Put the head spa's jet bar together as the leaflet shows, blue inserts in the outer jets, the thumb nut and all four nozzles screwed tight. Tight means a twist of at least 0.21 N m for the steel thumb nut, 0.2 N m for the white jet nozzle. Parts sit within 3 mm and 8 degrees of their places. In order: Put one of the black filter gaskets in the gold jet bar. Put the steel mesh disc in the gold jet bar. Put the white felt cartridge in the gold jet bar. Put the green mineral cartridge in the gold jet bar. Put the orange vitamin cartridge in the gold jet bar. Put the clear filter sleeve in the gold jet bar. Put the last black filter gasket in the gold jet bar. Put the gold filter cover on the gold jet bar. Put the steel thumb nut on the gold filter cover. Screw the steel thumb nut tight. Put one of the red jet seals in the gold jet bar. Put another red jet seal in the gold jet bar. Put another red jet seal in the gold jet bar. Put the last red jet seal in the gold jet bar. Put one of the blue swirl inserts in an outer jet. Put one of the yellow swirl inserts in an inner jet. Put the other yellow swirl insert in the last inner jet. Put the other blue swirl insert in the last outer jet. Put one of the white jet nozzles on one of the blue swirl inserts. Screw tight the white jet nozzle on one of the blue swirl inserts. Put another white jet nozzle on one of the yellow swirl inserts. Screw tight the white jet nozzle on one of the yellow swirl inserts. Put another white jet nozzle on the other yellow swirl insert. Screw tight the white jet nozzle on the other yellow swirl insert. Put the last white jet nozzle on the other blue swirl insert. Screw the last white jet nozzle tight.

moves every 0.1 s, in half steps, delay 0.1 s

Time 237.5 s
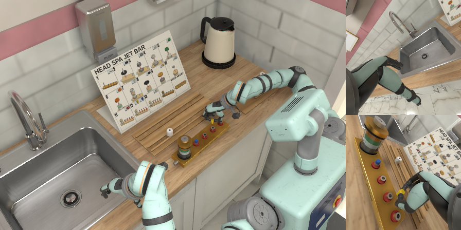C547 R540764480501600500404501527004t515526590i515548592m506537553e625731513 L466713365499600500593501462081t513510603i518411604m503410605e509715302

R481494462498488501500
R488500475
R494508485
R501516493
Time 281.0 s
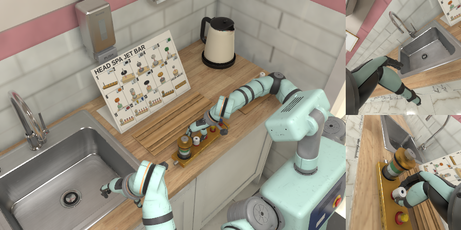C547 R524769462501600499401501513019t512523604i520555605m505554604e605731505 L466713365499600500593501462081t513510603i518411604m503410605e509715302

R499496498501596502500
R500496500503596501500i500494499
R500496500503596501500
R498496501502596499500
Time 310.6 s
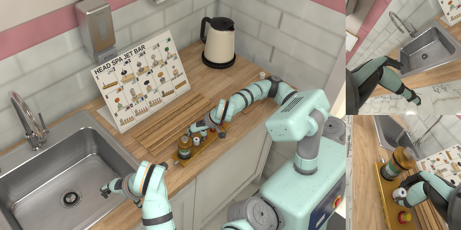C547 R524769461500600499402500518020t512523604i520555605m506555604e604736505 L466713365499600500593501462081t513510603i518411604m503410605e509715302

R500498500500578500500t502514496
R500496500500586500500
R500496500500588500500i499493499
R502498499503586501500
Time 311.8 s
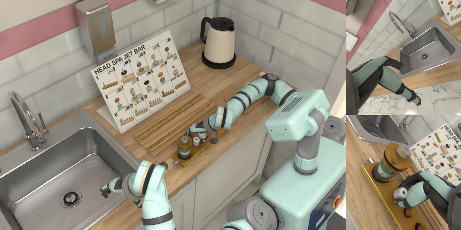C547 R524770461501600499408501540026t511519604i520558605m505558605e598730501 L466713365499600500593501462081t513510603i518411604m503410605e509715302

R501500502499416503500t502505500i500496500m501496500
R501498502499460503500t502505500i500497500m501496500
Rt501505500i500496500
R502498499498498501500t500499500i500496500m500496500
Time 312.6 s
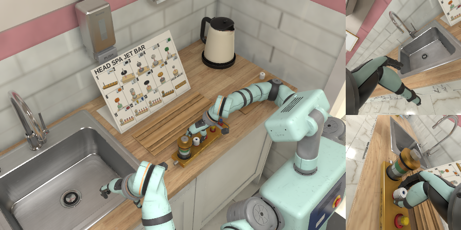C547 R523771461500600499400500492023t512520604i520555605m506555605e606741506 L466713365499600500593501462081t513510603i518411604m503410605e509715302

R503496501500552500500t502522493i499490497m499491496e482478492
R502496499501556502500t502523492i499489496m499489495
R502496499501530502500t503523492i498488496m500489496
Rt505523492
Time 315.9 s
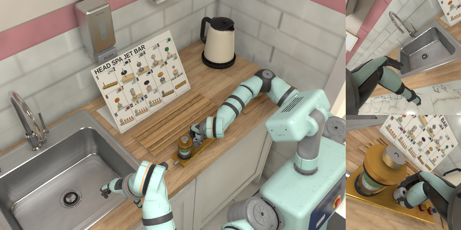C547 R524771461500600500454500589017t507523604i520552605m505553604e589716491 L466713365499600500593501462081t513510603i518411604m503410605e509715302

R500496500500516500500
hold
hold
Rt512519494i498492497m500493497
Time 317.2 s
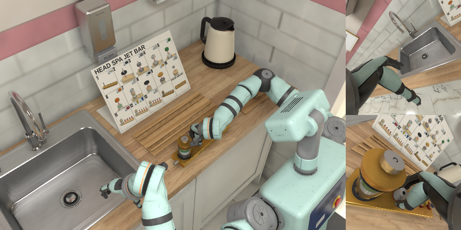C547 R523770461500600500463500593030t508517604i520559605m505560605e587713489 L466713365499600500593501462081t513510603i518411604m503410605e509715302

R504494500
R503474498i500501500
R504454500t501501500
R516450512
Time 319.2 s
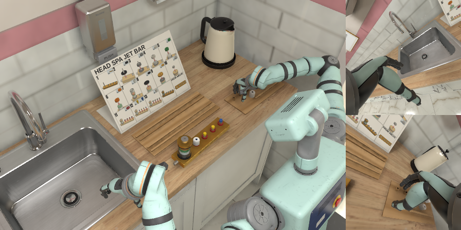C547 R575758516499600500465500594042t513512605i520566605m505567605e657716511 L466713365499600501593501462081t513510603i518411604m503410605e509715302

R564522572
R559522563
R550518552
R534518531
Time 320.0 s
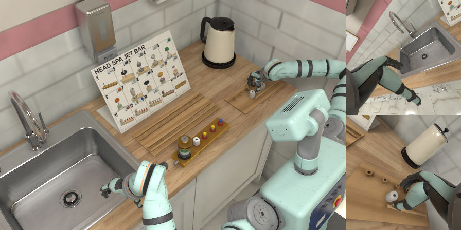C547 R594767537499600500466500594042t513512605i520566605m505567605e676717504 L466713365499600500593501462081t513510603i518411604m503410605e509715302

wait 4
R501498497
hold
hold
hold
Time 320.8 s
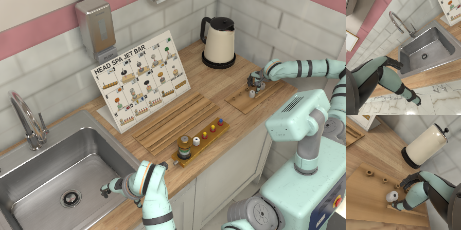C547 R594767537499600500466500594042t513512605i520566605m505567605e676717504 L466713365499600500593501462081t513510603i518411604m503410605e509715302

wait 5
R499514498
R498530497
R500534496
R501528497t500503500i500497500m500497500
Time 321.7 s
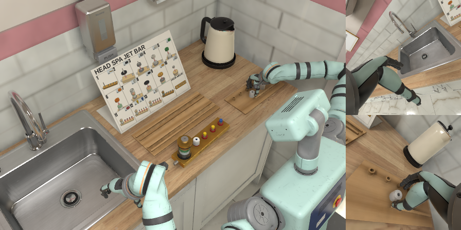C547 R593773536500600500466500594042t513512605i520566605m505567605e675719505 L466713365499600500593501462081t513510603i518411604m503410605e509715302

R502514499t500509500i500491500m500492500
Rt500512500i500488500m500488500
Rt500503500i500499500m500499500
R500498500t501507498i499497499m500497499
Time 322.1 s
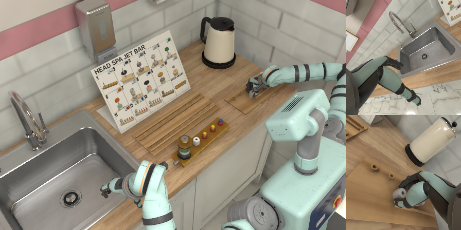C547 R593775536499600500466500594024t513521605i520557606m505558605e675720505 L466713365499600500593501462081t513510603i518411604m503410605e509715302

Rt500503500i500497500m500496500
R502498499t500503499i500496499m500497499
Rt500507499i500495499m500496499
Rt501513496i499494498m500495498
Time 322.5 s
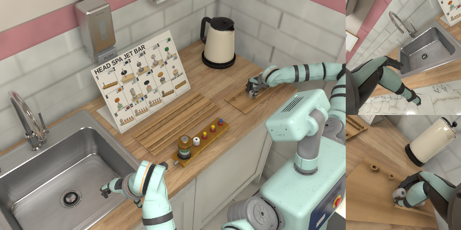C547 R593775537499600500466500594022t513522604i520556605m505557605e675720505 L466713365499600500593501462081t513510603i518411604m503410605e509715302

R502494499t501514496
R501480497t502514496i499493498m500494498
R496466493t502514496i499492498m500493498
R481462479500492500500
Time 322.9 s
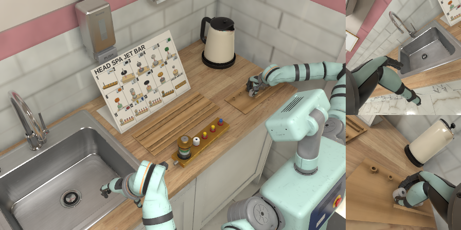C547 R592772536499600500466500594020t513524604i521556605m506557605e675719505 L466713365499600500593501462081t513510603i518411604m503410605e509715302

R467462461500482500500
R452462444500474500500
R444462433500470500500
R438462427500466500500
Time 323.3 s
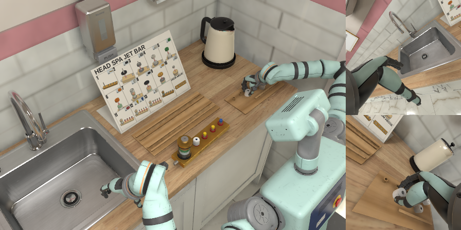C547 R582764525500600500450500586019t513524604i521555605m506556605e669719507 L466713365499600500593501462081t513510603i518411604m503410605e509715302

R434464424498466501500
R434470424498466501500
R438476427500466500500
R438480427500466500500e434498514
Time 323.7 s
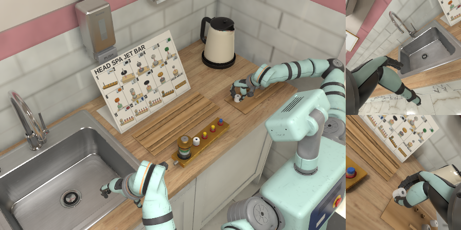C547 R567758508500600500429500570019t513524604i521555605m506556605e656719511 L466713365499600500593501462081t513510603i518411604m503410605e509715302

R438482427498468501500
R438486427498468501500
R437492425499466503500
R437496425499466503500
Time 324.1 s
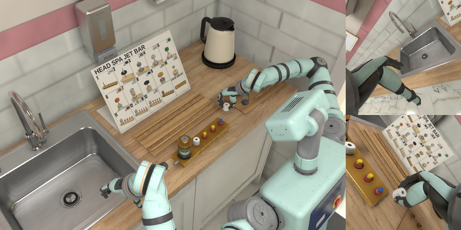C547 R553755492500600500413500550019t513524604i521555605m506556605e640719513 L466713365499600500593501462081t513510603i518411604m503410605e509715302

R438500427498468501500
R442506429498468501500
R449510437499470503500
R459510452499474503500
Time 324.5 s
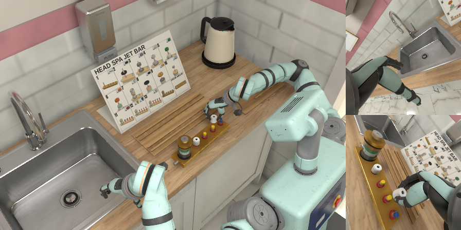C547 R539757476500600499404501527019t513524604i521555605m506556605e623722512 L466713365499600500593501462081t513510603i518411604m503410605e509715302

R470508467498480501500
R480508477498490501500
R487510485501496502500
R493516492
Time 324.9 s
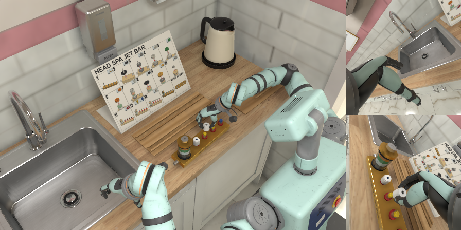C547 R534759471501600499402501518019t513524604i521555605m506556605e617725510 L466713365499600500593501462081t513510603i518411604m503410605e509715302

R498518497
R502510499
R503500501
hold
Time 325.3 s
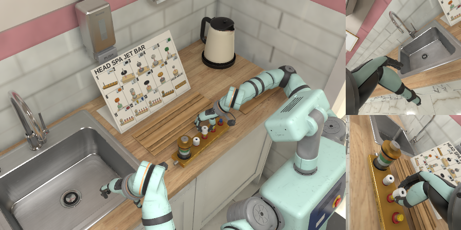C547 R533762470500600499402500518019t513524604i521555605m506556605e616727510 L466713365499600500593501462081t513510603i518411604m503410605e509715302

hold
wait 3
R505498502
hold
hold
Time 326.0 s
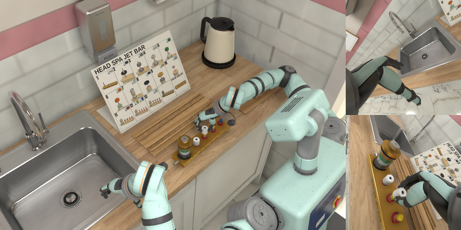C547 R533762470500600499402500518019t513524604i521555605m506556605e616727510 L466713365499600500593501462081t513510603i518411604m503410605e509715302

hold
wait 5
R504504500501500506500
R506512499501500511500
R511514499503500514500
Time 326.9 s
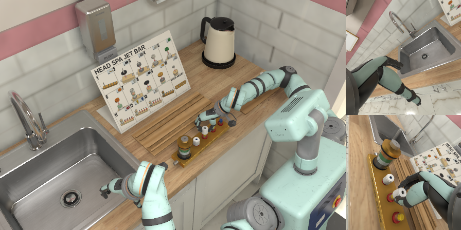C547 R533763470497600500402497518019t513524604i521555605m506556605e617728510 L466713365499600500593501462081t513510603i518411604m503410605e509715302

R511512499503500514500
R508510498500500509500
R503508498
R499504498
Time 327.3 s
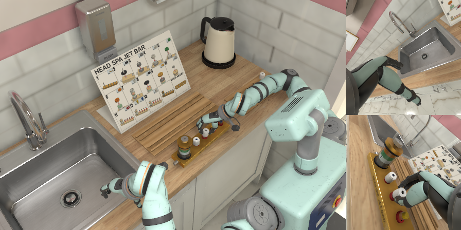C547 R534767470489599501402489518019t513524604i521555605m506556605e620733512 L466713365499600500593501462081t513510603i518411604m503410605e509715302

R496500500
R497500502500500496500
R499500503499500489500
R500500500499500487500
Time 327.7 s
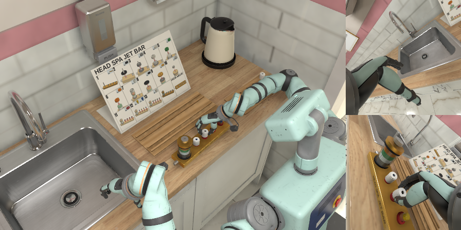C547 R533767470492600501402492518019t513524604i521555605m506556605e619733511 L466713365499600500593501462081t513510603i518411604m503410605e509715302

R500500500499500489500
R502500499499500494500
hold
hold
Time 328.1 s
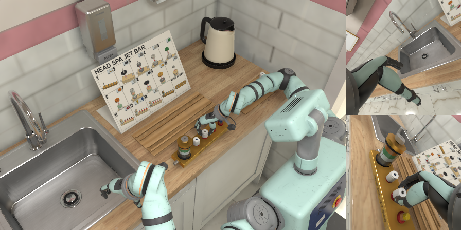C547 R533768470499600500402499518019t513524604i521555605m506556605e617731510 L466713365499600500593501462081t513510603i518411604m503410605e509715302

R503500501499544498500
R502500499499586498500
R501500497500598500500
R500500500503600501500
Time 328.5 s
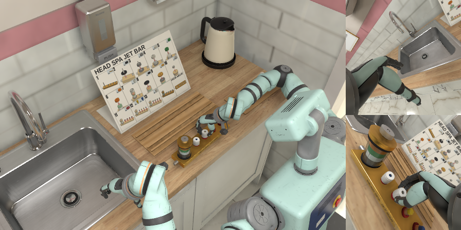C547 R533768470500600499417500556019t513524604i521555605m506556605e611725508 L466713365499600500593501462081t513510603i518411604m503410605e509715302

R500498500502600499500t504513496i498492498
R500498500502592499500t503510498i498494499m500496499
R502498499503558501500t501504500i500498500m500499500
R502498499t499500500i501501500m500501500
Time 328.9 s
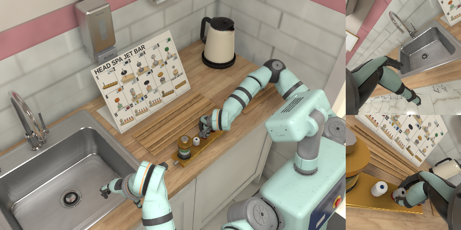C547 R533768470499600501472499596020t512523604i520555605m506556605e597707495 L466713365499600500593501462081t513510603i518411604m503410605e509715302

R503496501t500499500i501502500m500501500
R501496502497492499500t501498500i500502500m500502500e503516510
R500496500497454499500t501498500i500503500m500503500
R502496499498414501500t501497500i500504500m500504500
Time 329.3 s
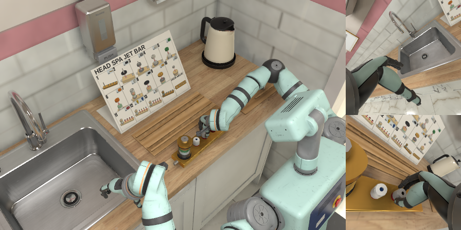C547 R532768470500600500469500595025t511521604i521557605m506558605e595706493 L466713365499600500593501462081t513510603i518411604m503410605e509715302

R504498500498396501500
R505498502500392500500t500497500i499503500
R505498502501390502500m500501500e570596543
R504498500499390503500t501499500
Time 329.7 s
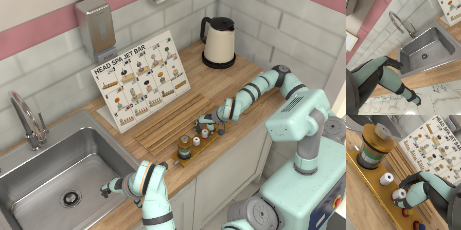C547 R533768470501600500411501546031t512518604i521561605m506561605e609723507 L466713365499600500593501462081t513510603i518411604m503410605e509715302

R503498501498390501500t501499500
R504498503498392501500
R503496501498392501500e498550497
R503496501498392501500
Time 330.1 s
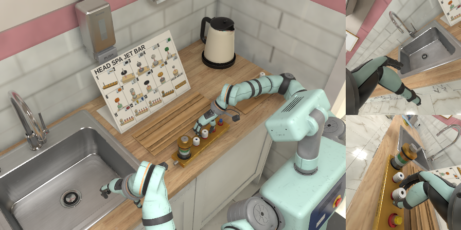C547 R533768470502600500406502465032t513517604i520562605m506562605e618738511 L466713365499600501593501462081t513510603i518411604m503410605e509715302

R500498500498392501500
R502496499498392501500
R503496498498390501500
R503496498498398501500t500503500i500497500m500497500
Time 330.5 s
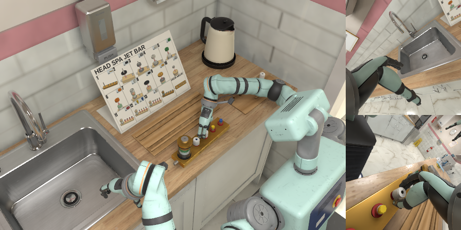C547 R533768471501600500463500407033t513517604i520562605m506562605e609743507 L466713365499600500593501462081t513510603i518411604m503410605e509715302

R503496498500436500500t500505500i500495500m500495500
R502498499t500505500i500495500
R503498501502496499500t500504500i500495500m500495500
Rt500501500i500496500m500496500
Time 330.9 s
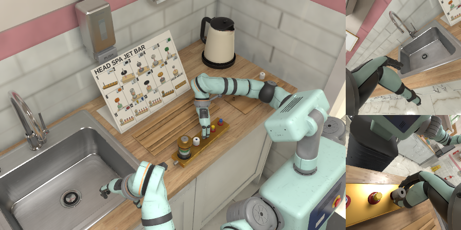C547 R533768471500600500501500400023t513521604i520557605m506557605e599740502 L466713365499600500593501462081t513510603i518411604m503410605e509715302

R504498500t500503499i500498499m500499499
Rt501509497i499496498m499497498
R503498501500508500500t501515496i499494498m499495497
R504496500500546500500t501513496
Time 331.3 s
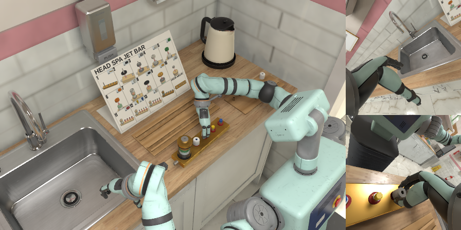C547 R533768471501600500499500400020t513523604i520556605m505556604e600740502 L466713365499600500593501462081t513510603i518411604m503410605e509715302

R503496498500588500500t500508498i499496499m500496499
R503496498500606500500t501508498i499496499e566516532
R503496501500608500500t501510498i499495499m500495499
R502496499499608503500t502512497
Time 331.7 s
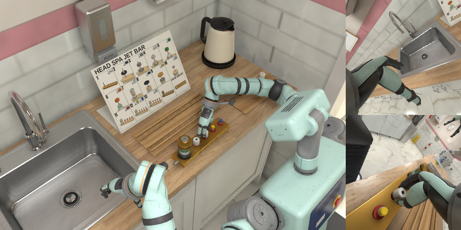C547 R533768471502600500440501420020t512523604i520555605m505556605e610743507 L466713365499600500593501462081t513510603i518411604m503410605e509715302

R502498499499610503500i499494499m500494498e539474517
R502498499499608503500t501514496i499493498m500493498
R502498499501608502500
R502498499500608500500
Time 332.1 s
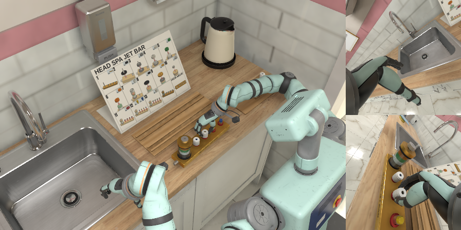C547 R533768470501600500400501491019t512523604i520554605m505555605e619737511 L466713365499600500593501462081t513510603i518411604m503410605e509715302

R502498499498608501500
R502498499501608502500
R502498499500608500500
R502496499500610500500
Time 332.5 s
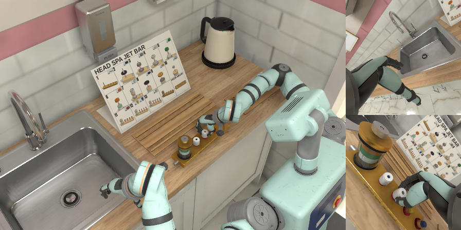C547 R533768470499600499426500567019t511523604i520554605m505555605e609721506 L466713365499600500593501462081t513510603i518411604m503410605e509715302

R501496502502602499500t503511497i499496499m500495498
R503496501502562499500t501504500i500499500m500498500
R502496499502514499500t500499500i500501500m500501500e487498489
R502496499499458498500i500501500m500501500
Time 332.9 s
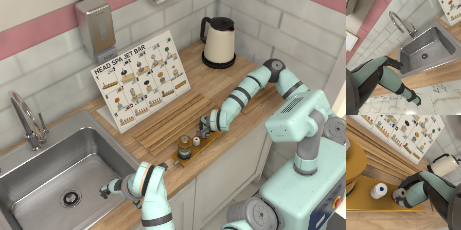C547 R533768470499600500474500596021t511522604i520555605m505556605e596706494 L466713365499600501593501462081t513510603i518411604m503410605e509715302

R504498500499414498500t500498500i500502500m500502500
R504498500500396500500t500498500i500503500m500502500
R504498500500392500500t500496500i500504500m500504500
R504498500500392500500t500497500i500504500
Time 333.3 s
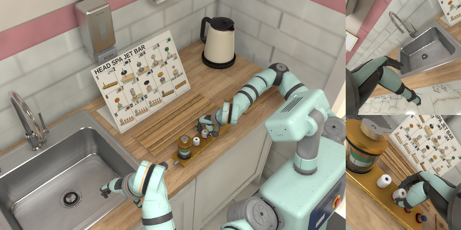C547 R533768470500600499422501563025t511520604i520557605m505558605e605719504 L466713365499600500593501462081t513510603i518411604m503410605e509715302

R503498498498390501500i500503500m500503500
R503498501498390501500t501499500i500502500
R503498501498390501500t501499500i500502500e521560504
R503496501498392501500
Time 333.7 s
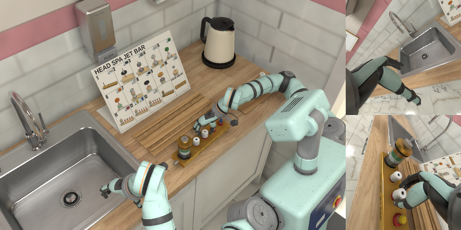C547 R533768470501600501403501474032t512517604i520561605m505562605e618738511 L466713365499600501593501462081t513510603i518411604m503410605e509715302

R503496501497392502500
R503498501497392499500
R502496499497392499500
R502496499497390499500
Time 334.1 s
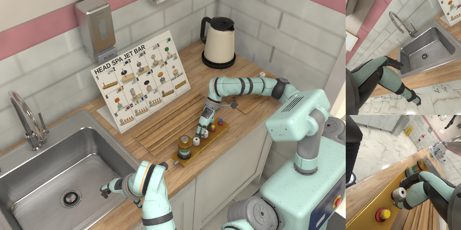C547 R533768471501600500445501417033t512517604i520562605m505562605e613742509 L466713365499600500593501462081t513510603i518411604m503410605e509715302

R503496498500398500500t500503500i500498500m500497500
R503496496500438500500t500505500i500496500m500495500
R503498498500478500500m500495500
R504498500t500504500i500496500m500495500
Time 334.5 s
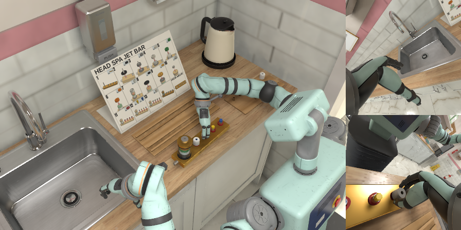C547 R533768470500600500501500400027t512520604i520559605m505558605e600740502 L466713365499600500593501462081t513510603i518411604m503410605e509715302

Rt500504500i500496500m500496500
Rt500499500i500496500m500499500
Rt501502500i499500500m500498499
R503498501500508500500t501508498i499499499m500495498
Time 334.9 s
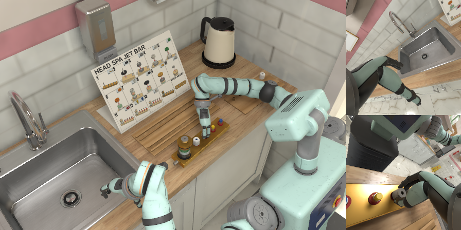C547 R533768470500600500501500400023t512521604i520556605m505556606e600740502 L466713365499600500593501462081t513510603i518411604m503410605e509715302

R503498501500546500500t501511497i499498499
R504496500502588499500t501508498e556524530
R503496498500606500500t501508498i500497500
R503498498498608501500t502509498i500496499m500496498
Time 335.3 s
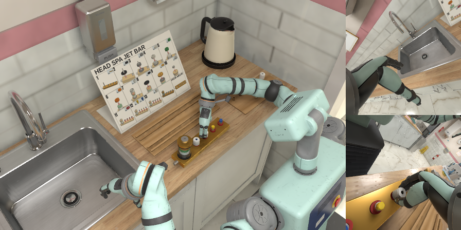C547 R533768471502600500448501415020t512523604i519556605m505555605e610743507 L466713365499600500593501462081t513510603i518411604m503410605e509715302

R503496498499608503500t502511497m500495498
R503496498499608503500t503512497i499495499m500494498
R503498498498608501500t503513497e516462507
R501498497498608501500t503514497i499494499m499493498
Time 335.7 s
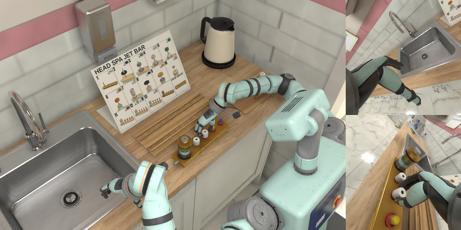C547 R533768471501600499402501481019t511524604i520556605m506555605e619736511 L466713365499600500593501462081t513510603i518411604m503410605e509715302

R501496497501608502500
R502496499501610502500
R499498498501610502500
R499498498502608499500
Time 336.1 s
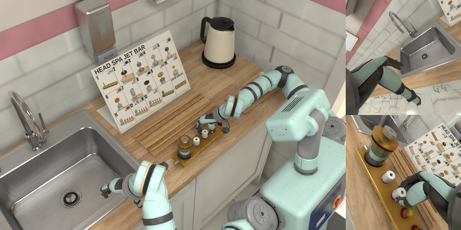C547 R533768470500600498414501551018t511524604i520555605m505554605e613726509 L466713365499600500593501462081t513510603i518411604m503410605e509715302

R499498498502608499500
R498496501503602501500t503511497i500496499m500496499
R500496500503564501500t502504500i500499500m500498500
R500496500502514499500t501500500i500501500m500501500
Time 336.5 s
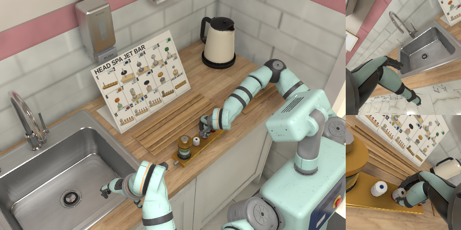C547 R533768470499600499472500596019t510523604i520555605m505554605e597707496 L466713365499600500593501462081t513510603i518411604m503410605e509715302

R503498501500458500500t501499500i500502500e524542535
R503498501500414500500t501498500i500502500m500502500
R504496500500396500500t501498500i500503500m500502500
R504496500501392502500t501495500i500505500m500506500
